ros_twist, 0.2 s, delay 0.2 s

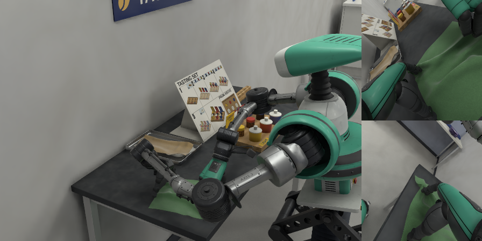R 336 188 841, 3 -4 -100, 9 100 -4, 96, tips 15 -12 123, 24 106 124, 7 107 125, -10 40 66, -21 39 59. L 532 211 841, 4 3 -100, 9 99 3, 96, tips 15 12 123, 24 -106 124, 6 -108 125, -10 -40 66, -21 -39 60. Base. Camera -141 1237 1676, 46 -78 -42, -87 -49 -3

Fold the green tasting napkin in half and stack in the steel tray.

right_twist: {linear: {x: 0.021, y: -0.047, z: -0.005}, angular: {x: 0.00, y: -0.01, z: 0.31}}
right_gripper: {position: 0.096}
right_thumb: {thumb_x: 0.000, thumb_y: 0.000, thumb_z: 0.000}
right_index: {index_x: 0.000, index_y: 0.000, index_z: 0.000}
right_middle: {middle_x: 0.000, middle_y: 0.000, middle_z: 0.000}
right_ring: {ring_x: 0.000, ring_y: 0.000, ring_z: 0.000}
right_little: {little_x: 0.000, little_y: 0.000, little_z: 0.000}
left_twist: {linear: {x: -0.022, y: 0.038, z: 0.000}, angular: {x: 0.01, y: 0.00, z: 0.34}}
left_gripper: {position: 0.096}
left_thumb: {thumb_x: 0.000, thumb_y: 0.000, thumb_z: 0.000}
left_index: {index_x: 0.000, index_y: 0.000, index_z: 0.000}
left_middle: {middle_x: 0.000, middle_y: 0.000, middle_z: 0.000}
left_ring: {ring_x: 0.000, ring_y: 0.000, ring_z: 0.000}
left_little: {little_x: 0.000, little_y: 0.000, little_z: 0.000}
cmd_vel: {linear: {x: 0.000, y: 0.000}, angular: {z: 0.00}}
